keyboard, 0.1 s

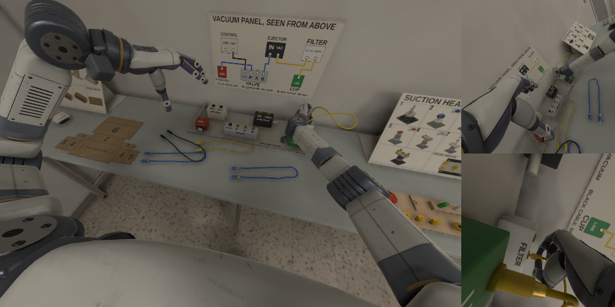R 403 516 637, 90 33 29, -27 -10 96, 0, tips 15 35 106, 19 56 108, 6 45 62, -10 44 56, -22 42 51. L -115 230 375, 28 94 20, -76 35 -55, 96, tips 15 12 123, 21 -106 124, 4 -106 125, -13 -107 122, -28 -104 102. Base. Head 14 52. Camera 608, 0 79 61, 100 0 0

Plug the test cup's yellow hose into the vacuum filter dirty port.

R> f2 x1
